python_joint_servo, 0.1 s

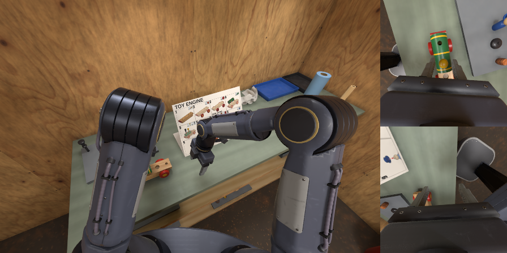R joints -28 43 -2 100 -9 47 94, 417 7 150, -9 15 -98, -87 -50 0, 76. L joints -44 47 -54 110 -5 43 108, 412 262 132, -9 34 -94, 97 25 0, 42. Torso joints 596. Base. Camera 54 7 770, 69 6 -72, 9 -100 0
right.servo_j([-0.490, 0.744, -0.038, 1.749, -0.156, 0.821, 1.640])
right.gripper.move(0.076)
left.servo_j([-0.762, 0.825, -0.942, 1.928, -0.084, 0.744, 1.887])
left.gripper.move(0.042)
torso.move(0.596)
base.move(0.000, 0.000, 0.000)

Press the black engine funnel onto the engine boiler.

right.servo_j([-0.490, 0.744, -0.038, 1.748, -0.156, 0.822, 1.640])
left.servo_j([-0.775, 0.759, -0.983, 1.905, -0.122, 0.806, 1.843])
left.gripper.move(0.047)
